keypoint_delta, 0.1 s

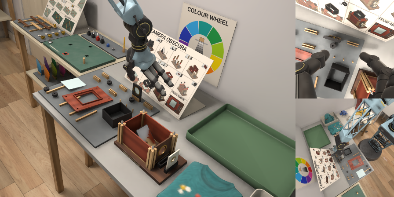R 34 616 971, 13 97 20, 85 -1 -53, 73, tips 0 -49 176, 30 125 157, 0 47 178, -30 124 157. Camera 768, 6 59 81, 100 -10 0

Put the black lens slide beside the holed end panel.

R483513536520498514504498478t500500499i500500500m500500500r500500500
